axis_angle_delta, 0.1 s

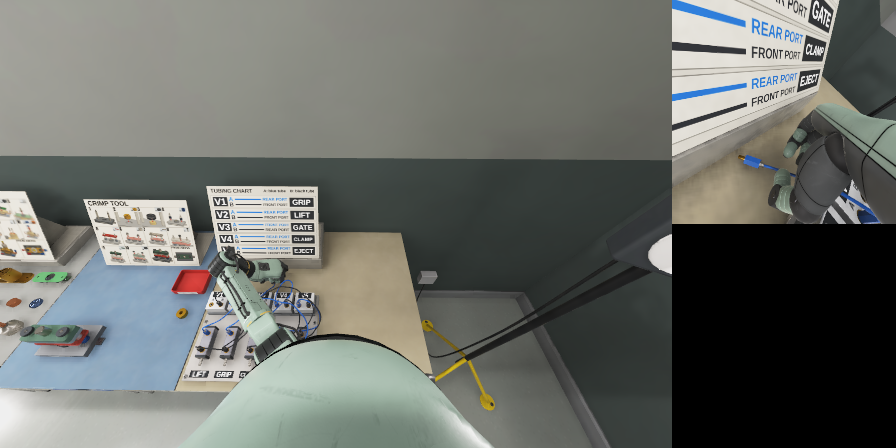R 564 257 39, 5 2 -100, 38 -93 0, 9, tips 22 36 129, 23 77 131, 7 52 89, -13 48 80. Base. Head 0 49. Camera 108 0 903, 66 0 -75, 0 -100 0

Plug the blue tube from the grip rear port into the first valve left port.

position: 0.1 0.1 -0.2; gripper: 0.9; thumb: 0.0 0.0 0.0; index: 0.0 -0.1 0.0; middle: 0.0 0.0 0.0; ring: 0.0 0.0 0.0
base: 0.0 0.0 0.0
